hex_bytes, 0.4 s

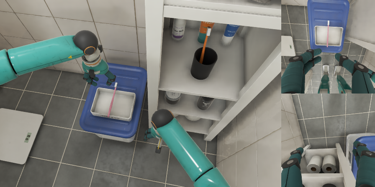R 55 913 225, 6 100 -2, -97 6 22, 126, tips 0 -75 146, 12 74 147, -12 74 147. L -183 753 414, 0 100 -1, 98 0 -19, 34, tips 0 26 146, 12 -25 147, -12 -25 147. Camera 1293, -4 90 43, 100 4 0

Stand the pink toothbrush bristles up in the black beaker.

7FC81B9C480080080000080080080080080080080080080080D7F69BF800800800BB1800800800800800800800800800
